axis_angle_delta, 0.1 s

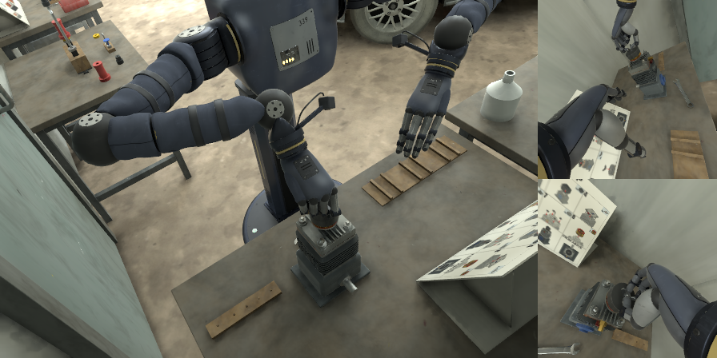R 489 -203 255, 4 0 -100, 100 -4 4, 2, tips 17 34 106, 19 58 108, 7 44 65, -10 41 58, -21 41 52. L 440 76 248, 4 -19 -98, -47 87 -18, 96, tips 15 14 122, 21 -109 123, 4 -109 124, -13 -109 121, -28 -107 100. Base. Camera 896 -456 894, -63 25 -74, 52 84 -16

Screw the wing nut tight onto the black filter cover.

right position: 0.0 0.0 -0.1; rotation: -0.02 0.03 -1.00 8.5; gripper: 0.0; thumb: 0.0 0.2 -0.1; index: 0.0 -0.3 -0.1; middle: 0.0 0.0 0.0; ring: 0.0 0.0 0.0; little: 0.0 0.0 0.0
left position: 0.0 0.0 0.0; thumb: 0.0 0.0 0.0; ring: 0.0 0.0 0.0; little: 0.0 0.0 -0.1
base: 0.0 0.0 0.0
